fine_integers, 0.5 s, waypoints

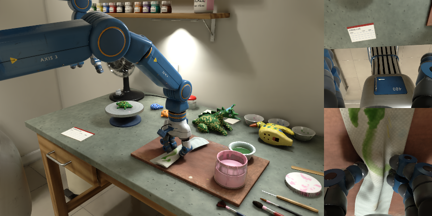R 596 -303 35, 0 0 -100, 12 99 0, 27, tips 0 -25 116, 15 24 117, -15 24 117. L 514 50 298, 0 0 -100, 0 -100 0, 115, tips 0 72 116, 15 -71 117, -15 -71 117. Camera -23 -741 491, 72 59 -37, 63 -78 -1
59594,-30255,3474,1935,31343,27,2693,0,-2533,11558,1530,2432,11730,-1511,2406,11721,51397,5030,29794,-31415,6,8,11460,0,7198,11557,1522,-7067,11728,-1518,-7067,11728

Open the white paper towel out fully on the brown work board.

59641,-30666,4888,1944,31360,-14,3824,0,-3032,11594,1527,2968,11793,-1512,2999,11785,51420,5033,29781,-31416,7,4,11460,0,7198,11557,1522,-7067,11728,-1518,-7067,11728
